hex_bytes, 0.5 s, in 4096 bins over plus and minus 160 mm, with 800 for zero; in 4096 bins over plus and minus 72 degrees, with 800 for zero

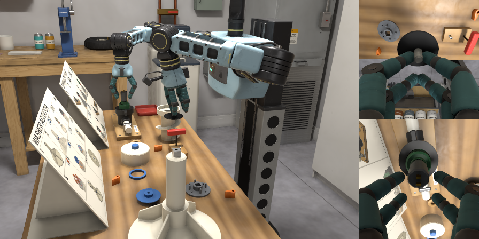R -228 408 1315, 0 100 0, 100 0 10, 39, tips 18 -27 131, 19 28 131, -19 27 131, -19 -27 131. L 6 337 948, 20 98 5, -27 0 96, 7, tips 19 10 131, 19 -13 130, -19 -7 130, -19 4 130. Base. Camera 568, 1 37 93, 100 -2 0

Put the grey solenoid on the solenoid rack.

846759800801800CDBA89800800800800800800800800800800800800800800800800800800FFF800800800800800800800800800800800800800800800
